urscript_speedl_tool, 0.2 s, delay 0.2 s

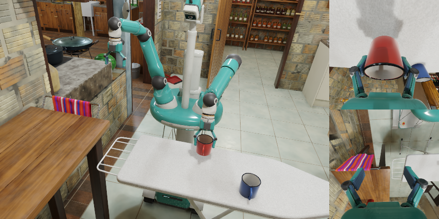R -266 502 1375, -3 100 -6, 97 1 -25, 96. L 238 766 991, -5 94 -34, 99 0 -16, 78. Camera 1737, 2 50 87, 100 -5 0

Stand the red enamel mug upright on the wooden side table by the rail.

speedl(in_tool([-0.151, 0.132, 0.131, 0.01, -0.29, 0.00]), a=5) # right
rq_move(0) # right
speedl(in_tool([0.021, -0.226, -0.004, 0.00, 0.00, 0.00]), a=5) # left
rq_move(80) # left
